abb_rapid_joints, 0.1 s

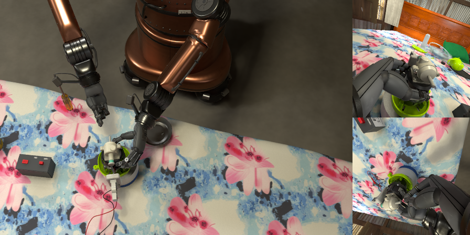R joints 31 81 46 71 100 -15 8, 706 -78 180, 84 54 -7, -13 8 -99, 0, tips 10 35 104, 14 41 105, 5 38 53, -8 36 47. L joints 10 105 42 33 -26 -19 32, 775 -12 139, 57 -74 -35, -79 -61 0, 56, tips 12 -4 105, 17 -72 105, 3 -73 105, -11 -75 102. Torso joints 8. Camera 1172 264 1273, -44 -11 -89, -25 97 1
T_ROB_R: MoveAbsJ [30.7,80.8,46.4,71.4,99.5,-14.9,8.1], vmax, fine, tool0;
T_ROB_R: g_MoveTo 0.0;
T_ROB_R: Set_thumb [9.7,35.4,103.7];
T_ROB_R: Set_index [14.4,41.4,105.0];
T_ROB_R: Set_middle [5.1,37.8,52.8];
T_ROB_R: Set_ring [-8.3,36.2,47.2];
T_ROB_L: MoveAbsJ [10.3,105.2,42.4,32.7,-25.9,-19.3,32.4], vmax, fine, tool0;
T_ROB_L: g_MoveTo 55.7;
T_ROB_L: Set_thumb [12.1,-4.0,104.7];
T_ROB_L: Set_index [17.4,-72.1,105.3];
T_ROB_L: Set_middle [3.1,-72.5,105.2];
T_ROB_L: Set_ring [-10.7,-75.2,102.0];
Set_torso [7.6];

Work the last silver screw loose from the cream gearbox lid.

T_ROB_R: MoveAbsJ [30.7,80.8,46.4,71.5,99.5,-14.9,8.2], vmax, fine, tool0;
T_ROB_R: Set_thumb [13.8,44.8,100.3];
T_ROB_R: Set_index [16.0,31.4,101.0];
T_ROB_R: Set_middle [5.1,37.8,53.3];
T_ROB_R: Set_ring [-8.2,35.4,47.6];
T_ROB_L: MoveAbsJ [12.0,104.5,43.1,34.4,-29.9,-18.4,34.5], vmax, fine, tool0;
T_ROB_L: g_MoveTo 40.7;
T_ROB_L: Set_thumb [14.5,-39.2,98.4];
T_ROB_L: Set_index [16.9,-51.9,102.7];
T_ROB_L: Set_middle [3.5,-62.6,103.8];
T_ROB_L: Set_ring [-10.7,-69.8,102.0];
